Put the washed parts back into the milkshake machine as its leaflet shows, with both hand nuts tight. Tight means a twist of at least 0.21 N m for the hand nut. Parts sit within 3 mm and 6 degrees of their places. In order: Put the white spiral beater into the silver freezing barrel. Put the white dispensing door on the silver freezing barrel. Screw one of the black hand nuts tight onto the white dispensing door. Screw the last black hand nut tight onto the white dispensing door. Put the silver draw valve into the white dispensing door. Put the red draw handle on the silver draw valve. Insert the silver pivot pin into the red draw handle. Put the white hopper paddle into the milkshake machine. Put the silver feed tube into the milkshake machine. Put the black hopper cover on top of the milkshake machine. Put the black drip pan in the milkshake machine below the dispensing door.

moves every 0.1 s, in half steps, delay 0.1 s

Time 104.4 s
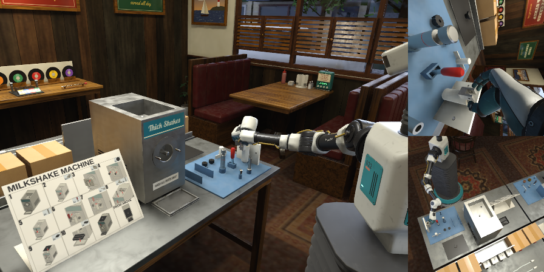C521 R562658629543577547427500568045t515517624i524577626m507577625r490541565l479540559e618617535

R522534523
R519530518
R518526512
R513516506
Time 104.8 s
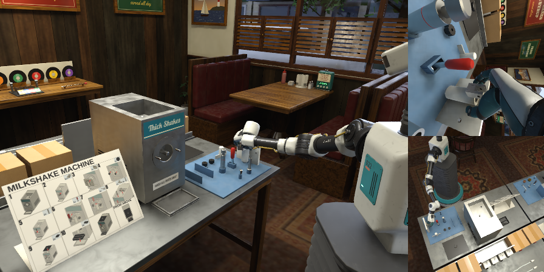C521 R566665634544577547427500568058t515510624i524583625m507583625r490541565l479540559e614619533

hold
hold
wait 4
R504494495
hold
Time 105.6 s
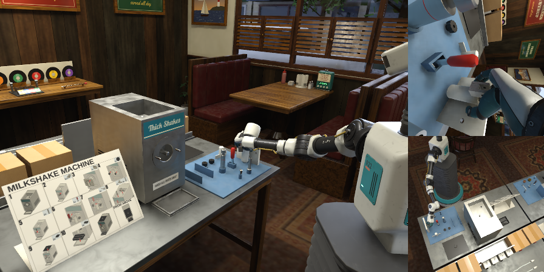C521 R566666635543577547426500568058t515510624i524583625m507583625r490541565l479540559e613619533

hold
hold
Rt500506500i500495500m500495500
hold
Ri500495500m500495500
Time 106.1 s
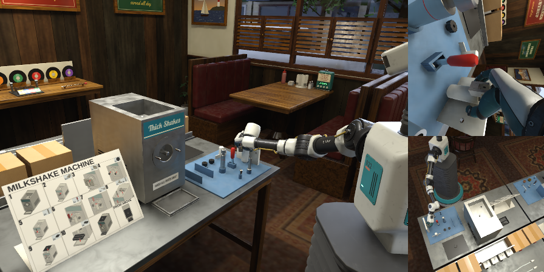C521 R566666635543577547426500568050t515514624i524580625m507579625r490541565l479540559e613619533

Rt500504500i500495500m500495500
Rt500504500i500495500m500495500
Ri500495500m500495500
Rt500504500i500495500m500495500
